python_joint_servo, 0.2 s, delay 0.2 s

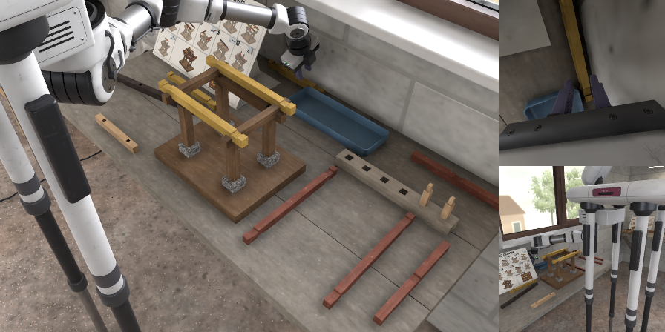R joints -38 83 107 67 111 57 49, 937 76 72, 38 12 -92, 93 -1 38, 29. Torso joints 687. Base. Camera -31 -699 925, 48 51 -72, 72 -70 -1
arm.servo_j([-0.664, 1.441, 1.866, 1.178, 1.940, 1.001, 0.861])
arm.gripper.move(0.029)
torso.move(0.687)
base.move(0.000, 0.000, 0.000)

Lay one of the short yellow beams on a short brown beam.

arm.servo_j([-0.680, 1.434, 1.849, 1.164, 1.896, 0.995, 0.924])
